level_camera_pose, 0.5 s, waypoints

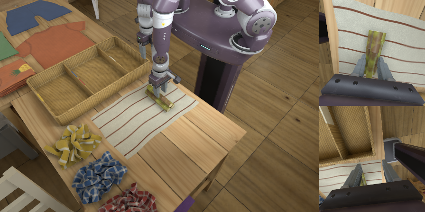R -57 690 866, 0 100 0, 73 0 69, 58. L 1 765 671, 0 100 0, -74 0 -67, 35. Base. Camera 831, 0 79 61, 100 1 0
R486673466500600500573500569058 L500691418500600500426500433035 B500500500

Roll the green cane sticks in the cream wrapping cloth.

R494680461500600500572500569039 L519690418500600500427500432037
